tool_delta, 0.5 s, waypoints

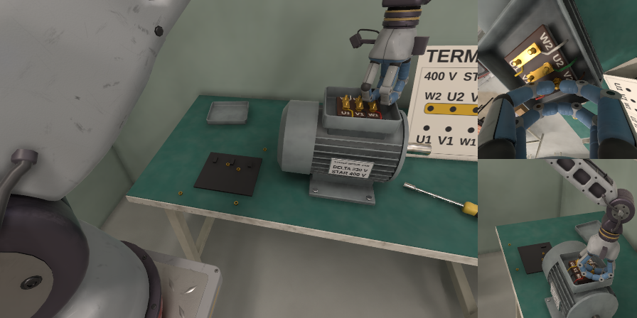R 291 309 491, -2 98 -21, 71 16 69, 6, tips 18 -11 130, 18 11 131, -18 6 130, -18 -6 129. Base. Camera 535, -5 68 73, 100 7 0

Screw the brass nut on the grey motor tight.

R501493501505506536494t500505497i500494498m500497498r500504498 B500500500
